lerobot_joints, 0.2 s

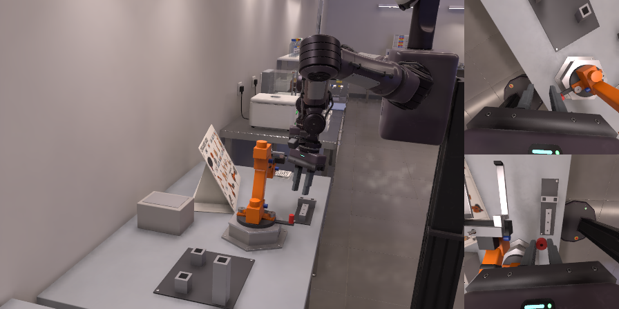R joints 98 34 -110 114 -72 -1 66, 408 -109 1042, 1 2 -100, -98 -21 -1, 22. L joints 114 46 -131 135 -70 -11 53, 338 226 1043, 9 15 -98, 87 -50 0, 32. Torso joints 882. Base. Camera 98 1473 1525, 34 -90 -29, -93 -36 4
{"right_j1.pos": 97.7, "right_j2.pos": 34.3, "right_j3.pos": -110.2, "right_j4.pos": 113.5, "right_j5.pos": -71.7, "right_j6.pos": -0.6, "right_j7.pos": 65.8, "right_grip.pos": 20, "left_j1.pos": 113.7, "left_j2.pos": 46.2, "left_j3.pos": -130.9, "left_j4.pos": 135.0, "left_j5.pos": -70.3, "left_j6.pos": -10.7, "left_j7.pos": 53.1, "left_grip.pos": 29, "t1.pos": 882.0, "forward.pos": 0.0, "left.pos": 0.0, "turn_left.pos": 0.0}

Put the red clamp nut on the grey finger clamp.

{"right_j1.pos": 105.6, "right_j2.pos": 35.2, "right_j3.pos": -112.8, "right_j4.pos": 111.7, "right_j5.pos": -71.1, "right_j6.pos": 7.0, "right_j7.pos": 63.1, "right_grip.pos": 0, "left_j1.pos": 114.3, "left_j2.pos": 46.4, "left_j3.pos": -130.7, "left_j4.pos": 135.4, "left_j5.pos": -70.7, "left_j6.pos": -9.9, "left_j7.pos": 53.3, "left_grip.pos": 29, "t1.pos": 878.4, "forward.pos": 0.0, "left.pos": 0.0, "turn_left.pos": 0.0}
